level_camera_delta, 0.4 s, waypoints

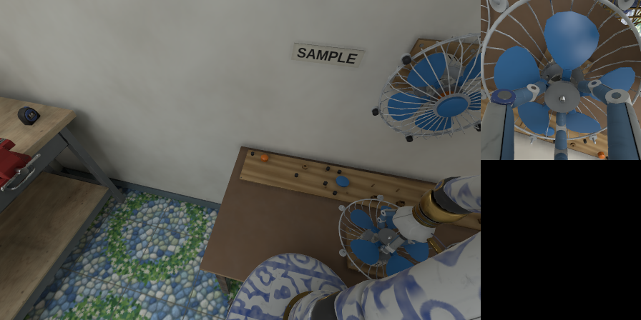R 438 641 224, 0 100 1, -96 0 27, 59, tips 0 -35 146, 34 20 147, -33 20 147. Base. Camera 1547, 0 78 63, 100 0 0

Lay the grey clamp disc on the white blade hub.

R500494500500500500505t500496500i501500500m498501500 B500500500
